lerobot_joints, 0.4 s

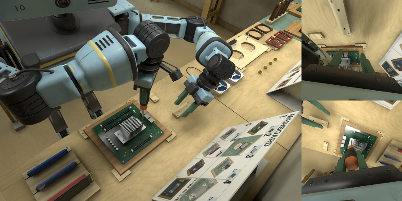R joints 140 -2 -81 77 -71 102 -130, 445 79 213, -2 0 -100, 54 -84 -1, 29. L joints 117 54 -79 95 119 -87 -69, 501 226 94, -19 -50 -85, 94 -35 0, 53. Torso joints 361. Base. Camera 779 -249 721, -45 49 -75, 66 74 8
{"right_j1.pos": 140.2, "right_j2.pos": -1.8, "right_j3.pos": -81.2, "right_j4.pos": 77.2, "right_j5.pos": -70.7, "right_j6.pos": 102.2, "right_j7.pos": -130.2, "right_grip.pos": 26, "left_j1.pos": 117.3, "left_j2.pos": 54.4, "left_j3.pos": -79.5, "left_j4.pos": 95.3, "left_j5.pos": 119.1, "left_j6.pos": -86.6, "left_j7.pos": -68.8, "left_grip.pos": 48, "t1.pos": 361.3, "forward.pos": 0.0, "left.pos": 0.0, "turn_left.pos": 0.0}

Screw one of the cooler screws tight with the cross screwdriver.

{"right_j1.pos": 139.3, "right_j2.pos": -2.0, "right_j3.pos": -80.8, "right_j4.pos": 77.6, "right_j5.pos": -71.7, "right_j6.pos": 102.5, "right_j7.pos": -136.5, "right_grip.pos": 0, "left_j1.pos": 117.4, "left_j2.pos": 54.4, "left_j3.pos": -79.5, "left_j4.pos": 95.3, "left_j5.pos": 119.1, "left_j6.pos": -86.6, "left_j7.pos": -68.8, "left_grip.pos": 48, "t1.pos": 360.9, "forward.pos": 0.1, "left.pos": 0.0, "turn_left.pos": 0.0}
